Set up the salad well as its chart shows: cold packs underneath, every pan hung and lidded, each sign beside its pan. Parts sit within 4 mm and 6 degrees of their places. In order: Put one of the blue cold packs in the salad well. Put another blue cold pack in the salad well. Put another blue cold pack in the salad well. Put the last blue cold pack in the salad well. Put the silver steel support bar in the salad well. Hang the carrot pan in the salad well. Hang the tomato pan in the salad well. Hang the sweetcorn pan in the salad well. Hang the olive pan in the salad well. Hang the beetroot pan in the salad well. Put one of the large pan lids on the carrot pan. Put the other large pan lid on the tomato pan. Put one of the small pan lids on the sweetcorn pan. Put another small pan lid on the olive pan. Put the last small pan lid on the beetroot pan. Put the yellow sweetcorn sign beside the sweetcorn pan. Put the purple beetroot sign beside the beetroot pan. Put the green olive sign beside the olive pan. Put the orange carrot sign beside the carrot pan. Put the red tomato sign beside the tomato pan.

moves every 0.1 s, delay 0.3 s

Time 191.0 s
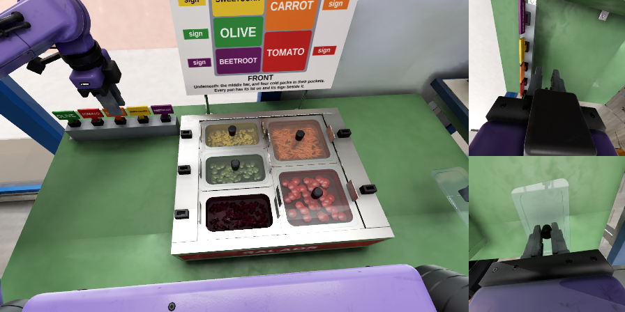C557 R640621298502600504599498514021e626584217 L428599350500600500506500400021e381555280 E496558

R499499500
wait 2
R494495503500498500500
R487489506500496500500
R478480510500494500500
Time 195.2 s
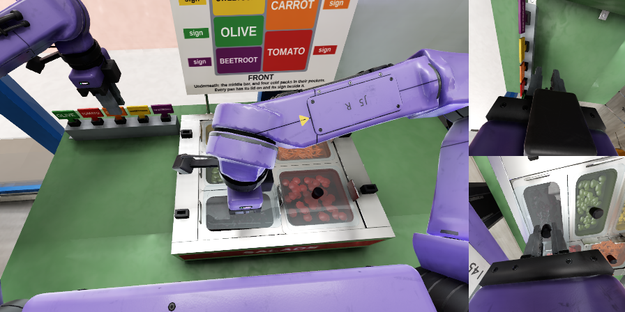C557 R504606291497600502493498600021e584548308 L428599350500600500506500400021e381555280 E496558

hold
hold
R501500500
R501502500500499500500
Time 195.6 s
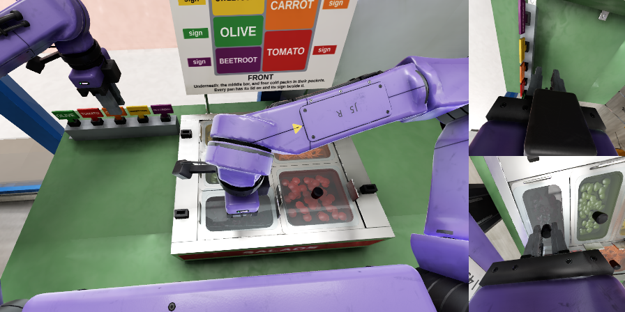C557 R503609291496600502493498600021e583549309 L428599350500600500506500400021e381555280 E496558

R501504500500498501500
R501506501
R501507501499498501500
R501507500499498501500
R501507500500498501500
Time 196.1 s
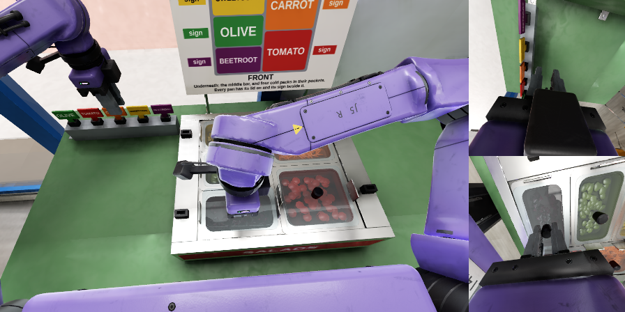C557 R503610292496600502492498600021e583549309 L428599350500600500506500400021e381555280 E496558

R501507500
R501507500
R500507500
R500507500
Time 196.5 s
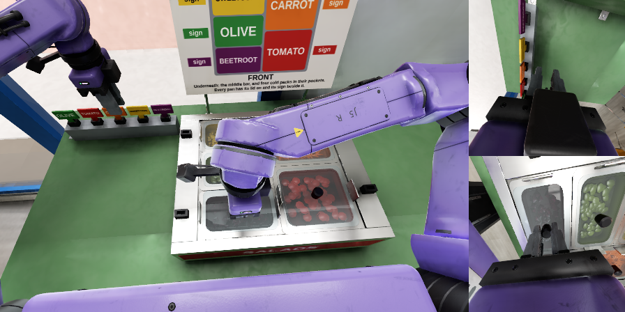C557 R503612292494600501489498599021e584551309 L428599350500600500506500400021e381555280 E496558

R501507500
R501507500
R500500500
hold
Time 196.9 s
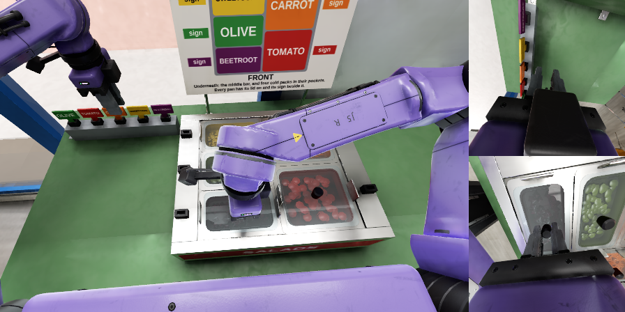C557 R503615292494600501489498599021e584552309 L428599350500600500506500400021e381555280 E496558

hold
hold
hold
hold
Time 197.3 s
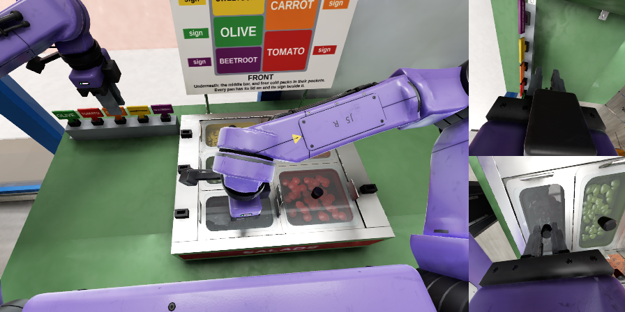C557 R503615292494600501489498599021e584552309 L428599350500600500506500400021e381555280 E496558

R501500500500500500519
hold
hold
hold
hold
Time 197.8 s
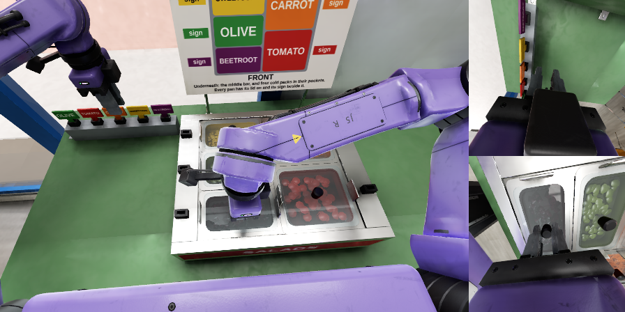C557 R503615292494600501489498599037e584552309 L428599350500600500506500400021e381555280 E496558

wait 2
R500493500 L500500501
R500483501500501500500 L500500503
R502469503500502499500 L501501506
R506459506499504499500 L501502509
R521462513499507499500 L501502511
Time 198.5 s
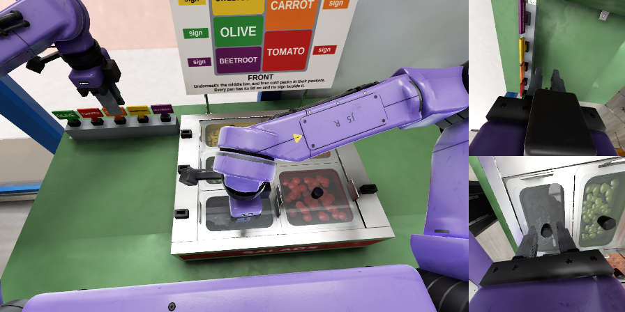C557 R503614292494600502489498599040e585552309 L428599350500600500506500400021e381555280 E496558

R538473520500511499500 L501503512
R551486526500514499500 L502503512
R557493529500516499500 L503503513
R557495530500516499500 L502502513
